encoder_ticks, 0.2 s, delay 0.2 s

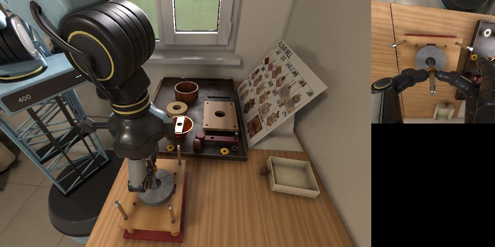R joints 27 36 34 105 -23 48 -103, 697 2 1019, -3 4 -100, -52 85 5, 16, tips 0 -23 158, 30 100 173, 0 17 161, -30 100 174. Torso joints 555. Camera 912 -141 1364, -46 60 -66, 81 59 -3
2350,2453,2435,3246,1790,2592,872,16,0,-23,158,30,100,173,0,17,161,-30,100,174,555

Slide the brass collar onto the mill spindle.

2347,2460,2429,3249,1784,2580,876,2,0,-19,157,30,101,174,0,11,158,-30,100,174,555
